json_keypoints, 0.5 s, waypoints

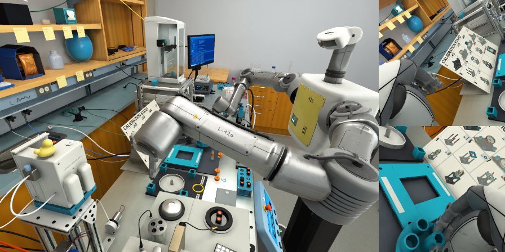R 537 -271 93, 0 0 -100, 94 34 0, 13, tips 16 35 133, 25 67 135, 6 63 134, -11 61 131. L 724 334 352, 13 -23 -96, -50 83 -26, 104, tips 9 10 133, 25 -112 135, 6 -113 135, -11 -113 131. Base. Camera 577 830 731, 4 -89 -46, -100 -6 3
{"right": {"points": [537.5, -271.0, 213.3, 521.8, -276.6, 93.3, 552.8, -265.3, 93.3], "thumb": [16.1, 35.4, 133.4], "index": [24.9, 66.5, 135.2], "middle": [6.4, 62.5, 134.0], "ring": [-11.5, 60.8, 131.4]}, "left": {"points": [708.5, 360.9, 468.1, 693.7, 385.0, 336.1, 755.0, 282.5, 368.5], "thumb": [8.8, 10.0, 133.1], "index": [24.9, -112.4, 134.9], "middle": [6.5, -112.7, 135.3], "ring": [-11.4, -113.2, 131.3]}, "base": [0.0, 0.0, 0.000]}

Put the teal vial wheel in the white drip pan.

{"right": {"points": [584.6, -152.9, 223.3, 574.8, -156.2, 103.3, 593.7, -149.5, 103.3], "thumb": [17.2, 59.9, 124.3], "index": [22.1, 47.5, 128.3], "middle": [5.6, 55.3, 131.0], "ring": [-11.5, 60.6, 131.4]}, "left": {"points": [710.3, 361.9, 466.8, 695.4, 385.7, 334.8, 756.7, 283.3, 367.3], "thumb": [8.8, 9.9, 133.1], "index": [24.9, -112.5, 134.8], "middle": [6.4, -112.6, 135.3]}, "base": [0.0, -0.2, 0.000]}
